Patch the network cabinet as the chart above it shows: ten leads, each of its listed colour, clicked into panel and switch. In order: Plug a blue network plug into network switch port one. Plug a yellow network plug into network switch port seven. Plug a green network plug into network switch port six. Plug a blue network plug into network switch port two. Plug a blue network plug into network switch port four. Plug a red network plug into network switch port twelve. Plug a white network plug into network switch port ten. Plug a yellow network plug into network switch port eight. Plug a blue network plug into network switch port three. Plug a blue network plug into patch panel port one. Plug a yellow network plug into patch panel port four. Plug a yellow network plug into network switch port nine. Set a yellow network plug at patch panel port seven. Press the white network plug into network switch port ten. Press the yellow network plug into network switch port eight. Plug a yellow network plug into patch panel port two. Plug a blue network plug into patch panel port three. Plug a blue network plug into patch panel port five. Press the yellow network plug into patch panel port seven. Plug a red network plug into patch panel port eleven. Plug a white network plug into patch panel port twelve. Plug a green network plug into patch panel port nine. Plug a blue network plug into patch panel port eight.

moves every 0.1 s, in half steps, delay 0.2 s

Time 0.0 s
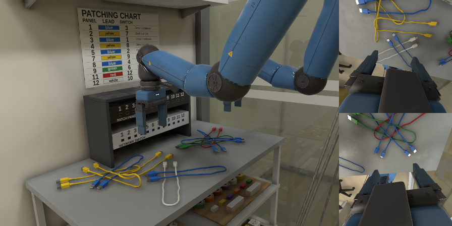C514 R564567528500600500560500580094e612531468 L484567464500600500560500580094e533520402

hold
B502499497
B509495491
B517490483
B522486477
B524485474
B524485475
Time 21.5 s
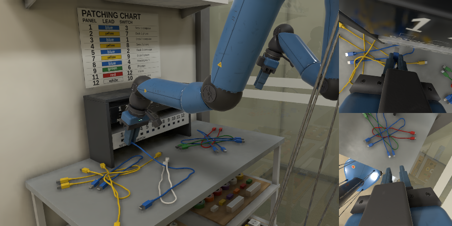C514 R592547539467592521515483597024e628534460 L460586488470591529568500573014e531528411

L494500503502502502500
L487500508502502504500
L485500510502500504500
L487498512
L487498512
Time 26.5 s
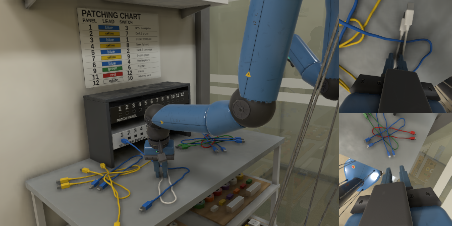C514 R593547538467592521515483597024e628534460 L489608465502596526600500494015e544534395

L502500500500500500485
hold
L500500500
hold
hold
hold
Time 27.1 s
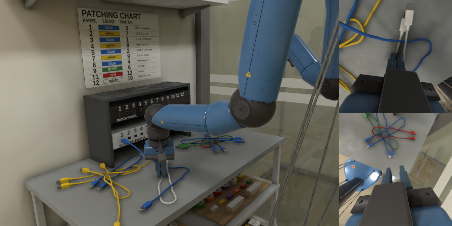C514 R593547538467592521515483597024e628534460 L489608465502596526600500494003e544534395

hold
hold
L489498479500510500500
L479498456500520500500
L471498447500522500500
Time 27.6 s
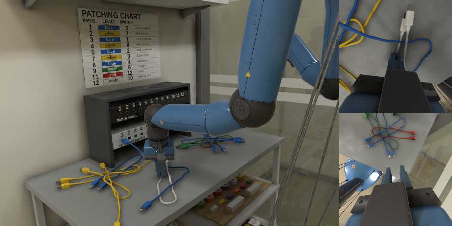C514 R593547539467592521515483597024e628534460 L488608463502596526600500491003e544534394

L467496444500524500500
L461494442498526500500
L462486448498526500500
L481460462498524500500
L503436477500522500500
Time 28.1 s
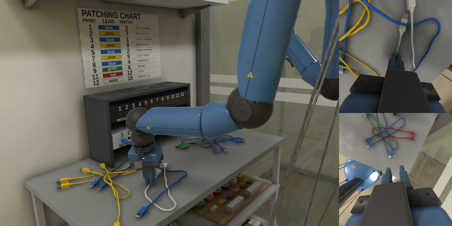C514 R593547538467592521515483597024e628534460 L479606448509596525594500467003e541533393

L525426491500520500500
L540428501500518500500
L562452513498518500500
L581478524498518498500
L592496527500518498500
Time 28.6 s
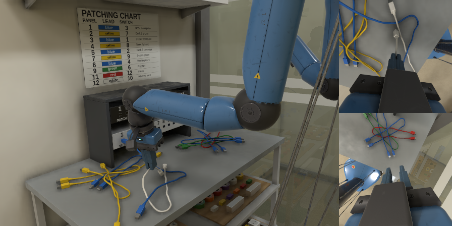C514 R593547538467592521515483597024e628534460 L487589446512597522587501450003e547534389

L594504527502516498500
L588512530502514498500
L580522533502512500500
L571536538500508500500
L559548541500506498500
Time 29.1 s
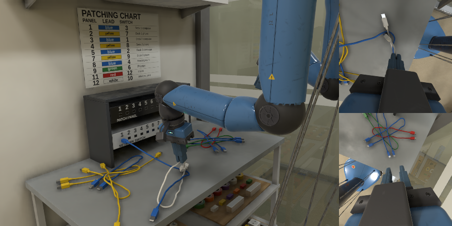C514 R593547538467592521515483597024e628534460 L511591454516597520578500438003e556534383

L540554531
L522554515502502500500
L508550503
L500540498
L498522496
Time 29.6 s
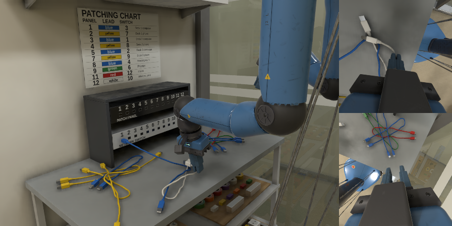C514 R593547539467592521515483597024e628534460 L521606461517597520576500435003e555534383

L498506498
hold
hold
hold
hold
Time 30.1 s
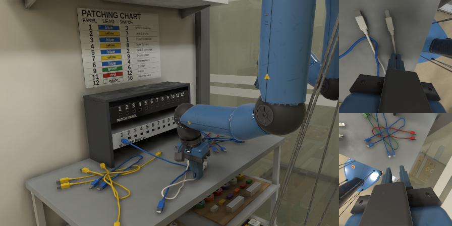C514 R593547539467592521515483597024e628534460 L521608460517596520576500435003e555534384

hold
hold
hold
hold
hold
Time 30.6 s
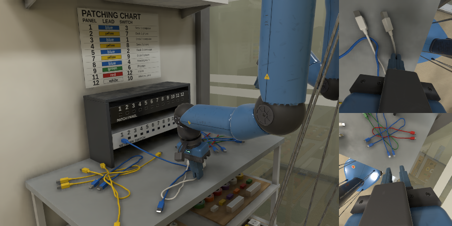C514 R593547538467592521515483597024e628534460 L521608460517596520576500435003e555534384

L500500500500500500521
hold
hold
hold
hold
hold
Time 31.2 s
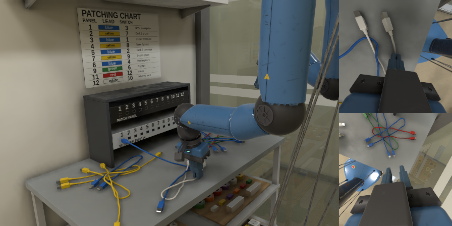C514 R593547538467592521515483597024e628534460 L521608460517596520576500435013e555534384

L500496500
L496476497
L486456498500498500500
L460444519502494498500
L435442546503490496500
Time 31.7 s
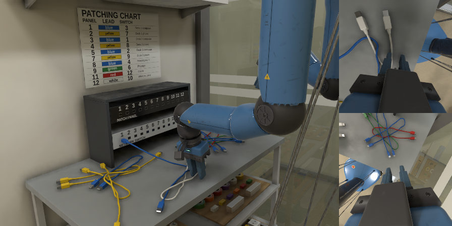C514 R593547539467592521515483597024e628534460 L520605460517596520576500435024e555534383

L423444568505486495500
L420450576507484495500
L419456578507482495500
L417462580507480495500
L421474584509482495500
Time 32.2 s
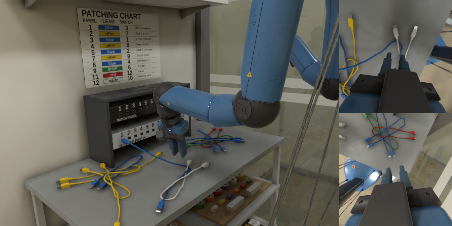C514 R592547539467592521515483597024e628534460 L499589478518594528584500446024e541532400

L428492585508482497500
L445518579506484499500
L468540570506488499500
L490548548
L503542524
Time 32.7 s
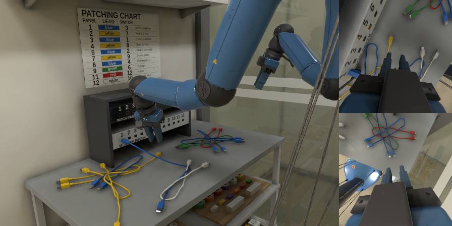C514 R593547538467592521515483597024e628534460 L482589498517592536591499459024e524523419

L507524507
hold
L502500498
hold
hold
